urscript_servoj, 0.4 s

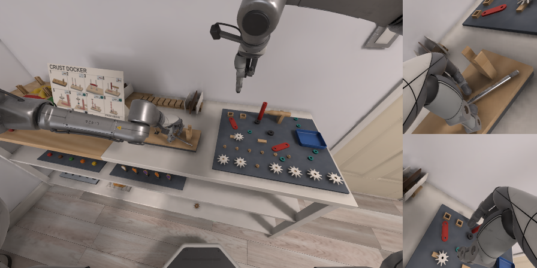R joints 103 59 -72 104 -103 93 -98, 597 -126 296, 0 0 -100, 96 -29 0, 24, tips 14 23 134, 17 79 135, 7 47 80, -11 44 71. L joints 79 62 -98 125 38 -45 71, 594 120 34, 0 0 -100, -84 55 0, 9, tips 17 -33 122, 18 -69 124, 7 -47 80, -11 -44 71. Torso joints 628. Base. Head 0 46. Camera 136 0 528, 70 0 -72, 0 -100 0
servoj([1.8048, 1.0216, -1.2549, 1.8066, -1.7996, 1.6300, -1.7028]) # right
rq_move(195) # right
set_thumb([0.014, 0.023, 0.134]) # right
set_index([0.017, 0.079, 0.135]) # right
set_middle([0.007, 0.047, 0.080]) # right
set_ring([-0.011, 0.044, 0.071]) # right
servoj([1.3786, 1.0855, -1.7030, 2.1823, 0.6684, -0.7888, 1.2363]) # left
rq_move(232) # left
set_thumb([0.017, -0.033, 0.122]) # left
set_index([0.018, -0.069, 0.124]) # left
set_middle([0.007, -0.047, 0.080]) # left
set_ring([-0.011, -0.044, 0.071]) # left
set_torso([0.628])
set_base([0.000, 0.000, 0.0000])
set_head([0.0024, 0.7970])

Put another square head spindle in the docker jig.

servoj([1.8043, 1.0209, -1.2552, 1.8047, -1.7999, 1.6295, -1.7041]) # right
rq_move(196) # right
set_thumb([0.014, 0.023, 0.133]) # right
set_index([0.016, 0.079, 0.135]) # right
set_ring([-0.011, 0.044, 0.072]) # right
servoj([1.3597, 1.0760, -1.7021, 2.1695, 0.6493, -0.7850, 1.2384]) # left
set_thumb([0.017, -0.032, 0.122]) # left
set_base([0.000, 0.000, 0.0003])
set_head([0.0035, 0.7967])
